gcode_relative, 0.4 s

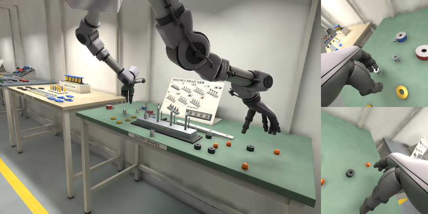R 623 8 984, 0 0 -100, 100 0 0, 96, tips 15 -12 123, 26 105 124, 5 106 125, -16 106 122, -40 102 103. L 150 666 969, 0 -1 -100, 17 -99 1, 38, tips 15 -21 124, 23 -73 125, 5 -73 126, -11 -40 66, -27 -38 59. Base. Camera 58 -614 1235, 23 95 -23, 97 -23 5

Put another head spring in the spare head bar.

T2 G91 G1 X-24.0 Y50.0 Z-26.2
